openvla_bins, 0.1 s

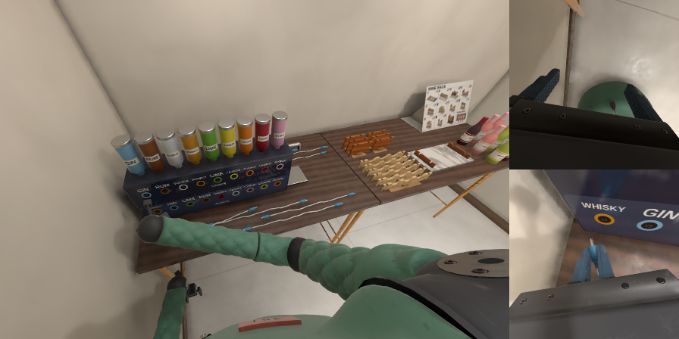R -408 223 802, -42 17 89, 77 -46 45, 12. L -340 662 1009, 0 69 72, 96 -20 19, 110. Base. Camera 1616, 0 -69 -72

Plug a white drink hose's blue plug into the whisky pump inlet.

128 126 129 129 137 137 0 128 128 128 128 128 128 255 128 128 128
